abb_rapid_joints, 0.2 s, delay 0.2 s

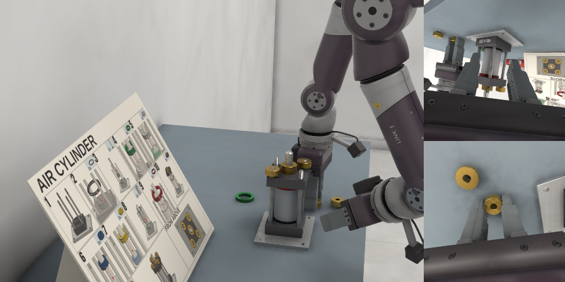R joints -7 62 30 71 1 16 7, 463 -138 14, 0 0 -100, 2 100 0, 24. L joints -3 49 63 97 -27 -80 -15, 367 72 88, 66 -48 -57, 59 81 0, 42. Torso joints 885. Base. Camera 173 1162 633, 34 -87 -35, -93 -37 1
T_ROB_R: MoveAbsJ [-7.0,62.4,30.5,71.4,1.0,15.5,7.1], vmax, fine, tool0;
T_ROB_R: g_MoveTo 24.5;
T_ROB_L: MoveAbsJ [-3.1,49.0,62.6,96.6,-27.0,-79.7,-15.1], vmax, fine, tool0;
T_ROB_L: g_MoveTo 41.6;
Set_torso [885.1];
Set_base [0.0,0.0,0.0];

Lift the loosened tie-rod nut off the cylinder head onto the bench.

T_ROB_R: MoveAbsJ [-7.0,62.9,30.4,71.0,1.1,15.5,7.0], vmax, fine, tool0;
T_ROB_R: g_MoveTo 39.5;
T_ROB_L: MoveAbsJ [-3.1,49.0,62.5,96.6,-27.0,-79.5,-15.0], vmax, fine, tool0;
